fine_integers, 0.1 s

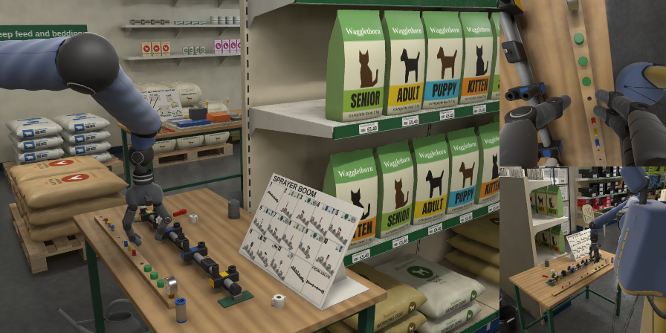R 265 -685 978, 0 0 -100, -54 84 0, 40, tips 0 -32 176, 15 30 178, -15 30 178. Base. Camera -947 -1317 1584, 93 23 -28, 24 -97 -1
26484,-68522,97829,8754,-30137,-12,3958,0,-3195,17623,1517,3029,17823,-1517,2999,17807,0,0,0

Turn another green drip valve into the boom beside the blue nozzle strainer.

25106,-68877,96697,10709,-29502,-22,4014,0,-3226,17631,1517,3065,17832,-1517,3035,17816,-4,2,-2
